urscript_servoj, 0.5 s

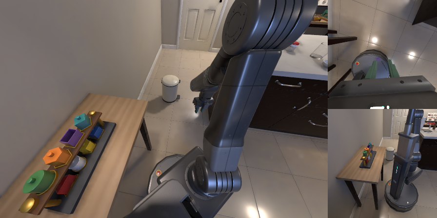R joints -56 33 107 0 40 -11, 329 285 749, 0 -1 -100, 92 -39 0, 30. Torso joints 315. Base. Head 54 52. Camera -126 62 1349, 35 50 -79, 81 -58 0
servoj([-0.9821, 0.5816, 1.8658, -0.0015, 0.6985, -0.1859])
rq_move(185)
set_torso([0.315])
set_base([0.000, 0.000, 0.0000])
set_head([0.9505, 0.9148])

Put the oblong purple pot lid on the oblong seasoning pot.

servoj([-0.9808, 0.9272, 1.8736, -0.0028, 0.3409, -0.1856])
set_base([0.000, 0.000, -0.0002])
